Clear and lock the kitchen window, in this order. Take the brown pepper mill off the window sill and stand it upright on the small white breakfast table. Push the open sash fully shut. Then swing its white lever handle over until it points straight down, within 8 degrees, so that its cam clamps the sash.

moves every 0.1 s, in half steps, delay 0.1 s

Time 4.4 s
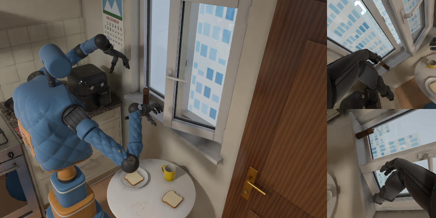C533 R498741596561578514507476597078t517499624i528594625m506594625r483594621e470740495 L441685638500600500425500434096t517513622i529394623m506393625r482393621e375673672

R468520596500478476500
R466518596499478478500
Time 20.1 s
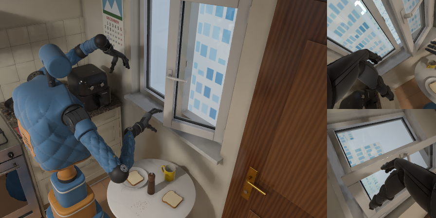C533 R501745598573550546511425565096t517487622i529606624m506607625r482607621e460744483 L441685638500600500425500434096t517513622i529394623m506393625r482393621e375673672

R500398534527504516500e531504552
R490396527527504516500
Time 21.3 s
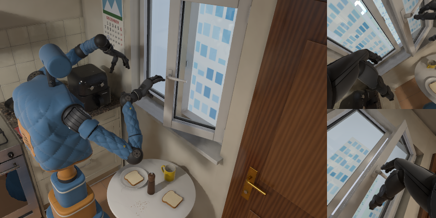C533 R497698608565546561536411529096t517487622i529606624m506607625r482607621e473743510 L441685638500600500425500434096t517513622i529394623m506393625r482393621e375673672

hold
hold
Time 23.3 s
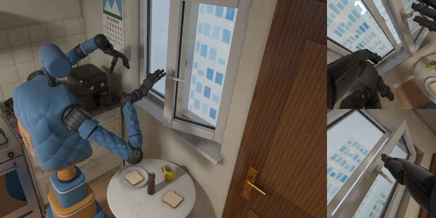C533 R499698610565546560536411529028t558603574i533641599m506653602r478644597e473743511 L441685637500600500425500434096t517513622i529394624m506393625r482393621e375673672

R538496535
R540496537i500501499
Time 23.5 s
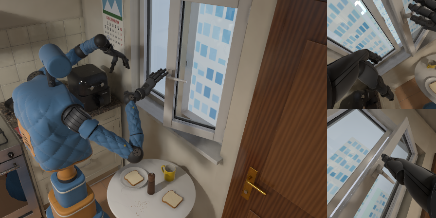C533 R504698614565547560536412529027t558603574i533640600m506653602r478644597e473743515 L441685638500600500425500434096t517513622i529394623m506393625r482393621e375673672

R538496537i500501499e508494531
R536496532e508492529
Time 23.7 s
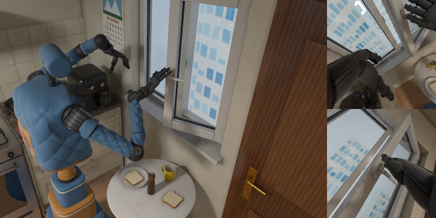C533 R508698618565547560536412530027t558603574i533641599m506653602r478644597e474743518 L441685638500600500425500434096t517513622i529394623m506393625r482393621e375673672

R530496528i500501498e504496526
R520496525e502496526
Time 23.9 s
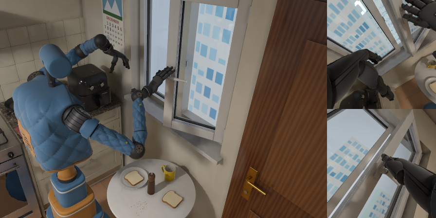C533 R513698622565547560536412530027t558603574i533641599m506653602r478644597e475742521 L441685638500600500425500434096t517513622i529394623m506393625r482393621e375673672

R514496527e500498528
R512498531i500501499e500498534
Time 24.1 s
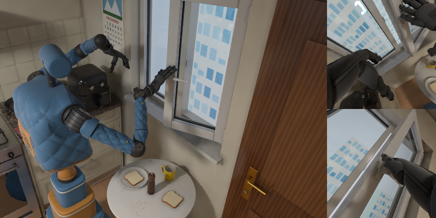C533 R514698624565546561536411529027t558603574i533640600m506653602r478644597e475742523 L441685637500600500425500434096t517513622i529394623m506393625r482393621e375673672

R513498539500502500500i500502497e501496538
R515498543
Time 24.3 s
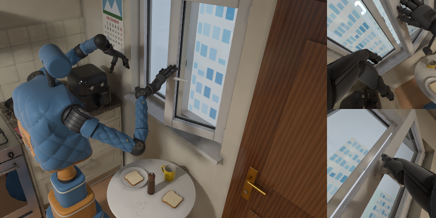C533 R516698628565546560536411529027t558603574i533641599m506653602r478644597e475741527 L441685637500600500425500434096t517513622i529394623m506393625r482393621e375673672

R519496545i500503496
R521498547
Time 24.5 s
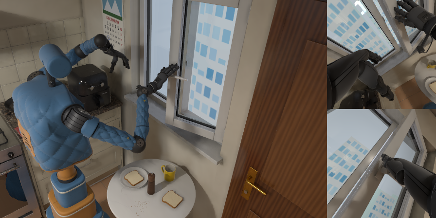C533 R520698635565546560536411529027t558603574i533641599m506653602r478644597e475741532 L441685638500600500425500434096t517513622i529394623m506393625r482393621e375673672

R523498548
R525496548i500503495
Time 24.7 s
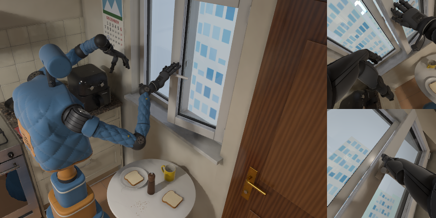C533 R523698640565546560536411529028t558603574i533641599m506653601r478644597e475740537 L441685638500600500425500434096t517513622i529394623m506393625r482393621e375673672

R527496548i500503495
R527496544i501504494
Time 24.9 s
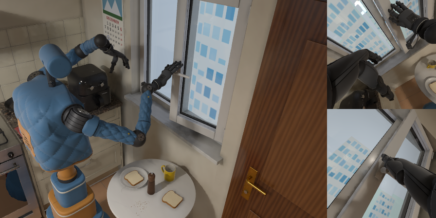C533 R526698644565546560536411528028t558603574i533641598m506653601r478644597e475739542 L441685637500600500425500434096t517513622i529394623m506393625r482393621e375673672

R526498538i500503496
R522496534i500502498
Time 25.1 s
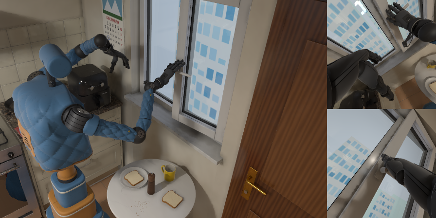C533 R530698649565546560536411529028t558603574i533642597m506653601r478644597e474737546 L441685638500600500425500434096t517513622i529394623m506393625r482393621e375673672

R520496527i500502498
R518496523i500502497
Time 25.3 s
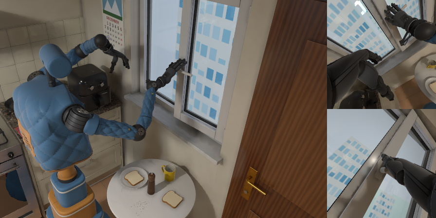C533 R532698651565546560536411529029t558603574i533643597m506653601r478644597e474735549 L441685638500600500425500434096t517513622i529394623m506393625r482393621e375673672

R517498521i500502497
R513498517m500499501
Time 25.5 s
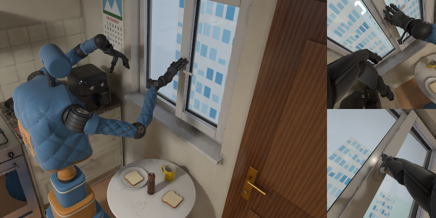C533 R534698654565546560536411529028t558603574i533643597m506653601r478644597e474734552 L441685638500600500425500434096t517513622i529394623m506393625r482393621e375673672

R509498513i500502497
R507496509
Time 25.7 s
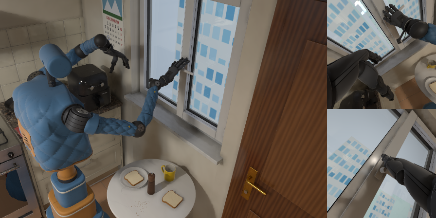C533 R535698655565546560536411529028t558603574i533642597m506653601r478644597e473733553 L441685638500600500425500434096t517513622i529394623m506393625r482393621e375673672

Re504488502
Ri500502498
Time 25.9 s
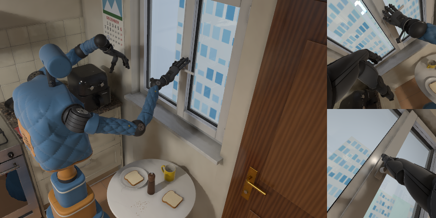C533 R536698656565546560536411529028t558603574i533642598m506653601r478644597e474732553 L441685638500600500425500434096t517513622i529394623m506393625r482393621e375673672

hold
Ri500502497m500499501
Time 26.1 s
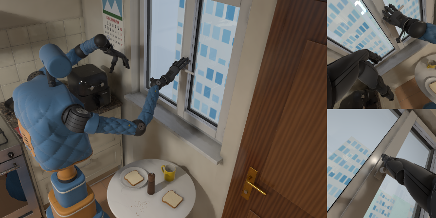C533 R536698656565546560536411529029t558603574i533644596m506653601r478644597e474732553 L441685638500600500425500434096t517513622i529394623m506393625r482393621e375673672

hold
Ri500500499
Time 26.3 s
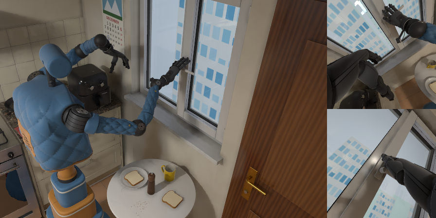C533 R536698656565546560536411529029t558603574i533644595m506652602r478644597e474732553 L441685638500600500425500434096t517513622i529394623m506393625r482393621e375673672

R496496498i500499501m500499501
Rm500499502
Rm500501500
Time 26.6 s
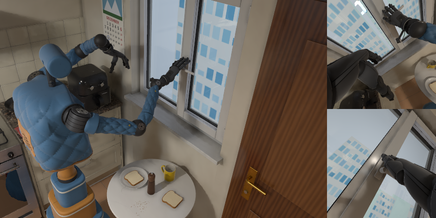C533 R536698656565546560536411529028t558603574i533643596m506652602r478644597e474732553 L441685638500600500425500434096t517513622i529394623m506393625r482393621e375673672

hold
Rm500501498
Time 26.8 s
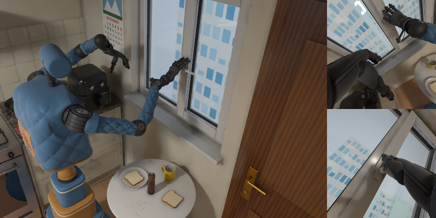C533 R536698656565546560536411529028t558603574i533643596m506653602r478644597e474732553 L441685638500600500425500434096t517513622i529394623m506393625r482393621e375673672

Rm500498502
R500496500m500499501
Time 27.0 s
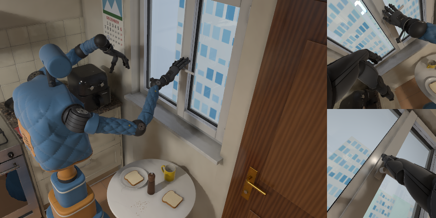C533 R536698656565546560536411529028t558603574i533643596m506653602r478644597e474732553 L441685638500600500425500434096t517513622i529394623m506393625r482393621e375673672

R502496504m500500499
R504498506m500501499
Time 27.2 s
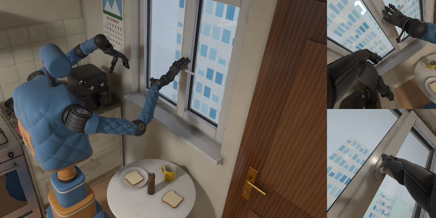C533 R536697656565546560536411529028t558603574i533643596m506652602r478644597e474732553 L441685638500600500425500434096t517513622i529394623m506393625r482393621e375673672

R506498506
R504496506m500501499
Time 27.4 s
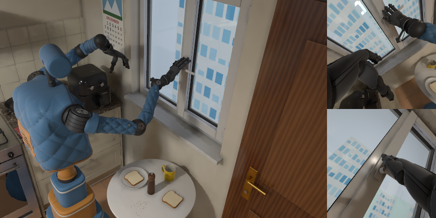C533 R537698657565546560536411529029t558603574i533643596m506653601r478644597e474731554 L441685638500600500425500434096t517513622i529394623m506393625r482393621e375673672

R496498500500500500500
R496498500
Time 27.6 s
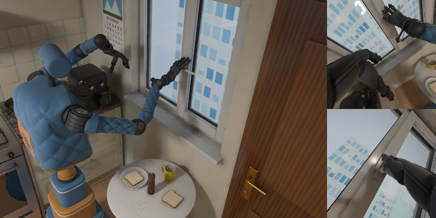C533 R537697657566545560536411528028t558603574i533643596m506653602r478644597e473732554 L441685637500600500425500434096t517513622i529394623m506393625r482393621e375673672

hold
hold
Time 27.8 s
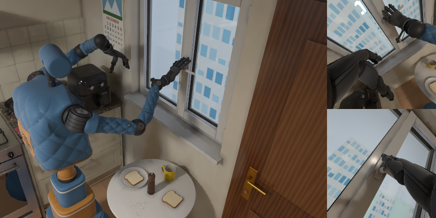C533 R537698657566545560536411528029t558603574i533643596m506654600r478644597e474732554 L441685638500600500425500434096t517513622i529394623m506393625r482393621e375673672

Rm500499501
hold
